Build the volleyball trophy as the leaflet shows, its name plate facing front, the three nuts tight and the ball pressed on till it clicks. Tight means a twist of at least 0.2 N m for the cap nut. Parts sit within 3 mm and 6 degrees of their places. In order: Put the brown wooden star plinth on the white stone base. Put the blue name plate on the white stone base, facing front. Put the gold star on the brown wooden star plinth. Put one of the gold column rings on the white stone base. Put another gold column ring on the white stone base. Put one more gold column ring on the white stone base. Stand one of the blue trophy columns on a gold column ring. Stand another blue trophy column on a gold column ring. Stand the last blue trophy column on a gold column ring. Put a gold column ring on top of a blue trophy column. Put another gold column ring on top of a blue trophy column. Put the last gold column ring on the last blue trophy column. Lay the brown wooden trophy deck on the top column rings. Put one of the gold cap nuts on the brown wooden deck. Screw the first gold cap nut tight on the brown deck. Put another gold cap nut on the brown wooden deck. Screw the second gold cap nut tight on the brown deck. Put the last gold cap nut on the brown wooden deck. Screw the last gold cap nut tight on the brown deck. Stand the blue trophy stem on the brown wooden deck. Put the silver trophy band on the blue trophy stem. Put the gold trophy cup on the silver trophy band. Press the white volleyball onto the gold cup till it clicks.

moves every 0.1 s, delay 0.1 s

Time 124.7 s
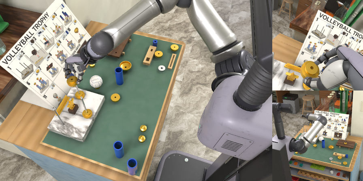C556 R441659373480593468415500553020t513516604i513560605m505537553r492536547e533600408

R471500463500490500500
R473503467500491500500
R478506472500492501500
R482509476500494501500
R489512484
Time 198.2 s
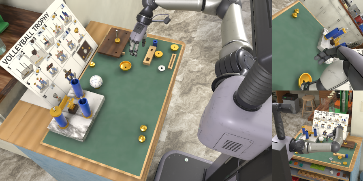C556 R506680433500600499445499416055t512505605i520573606m505573605r492534555e587633436

R539518536500489500500
R540518536501489500500
R539518536501490499500
R536521534501490499500
R527529526500493499500
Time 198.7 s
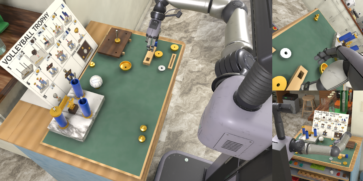C556 R521687447499600500458499409055t512505605i520573606m505573605r492534555e593637435

R518536516500495499500
R508538506
R503535501501499500500
R500529498
R500524498
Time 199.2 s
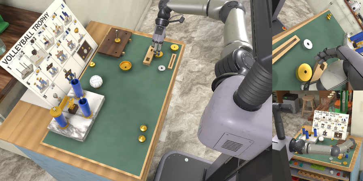C556 R527703453500600499464499407055t512505605i520573606m505573605r492534555e590637436

R500517498
R500511499
R500505499
hold
hold
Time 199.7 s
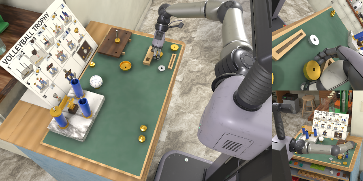C556 R528709453500600500464500407055t512505605i520573606m505573605r492534555e589637436

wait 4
R499499499
hold
hold
hold
R499499497t500504500i500497500m500496500
R498499495i500496500m500495500
Rt500504500i500496500m500495500
